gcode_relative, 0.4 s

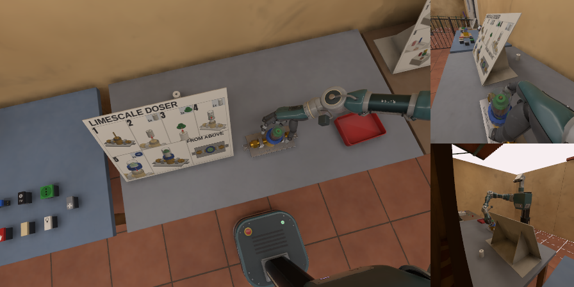R 510 -12 79, -42 36 -83, 66 75 0, 73, tips 15 3 124, 24 91 125, 6 91 126, -10 40 66, -21 39 60. Base. Camera 324 248 832, 27 -5 -96, -24 -97 -1

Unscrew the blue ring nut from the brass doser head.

G91 G1 X-1.3 Y-0.1 Z-0.1 A0.2 B-0.3 C-16.0 S73.8
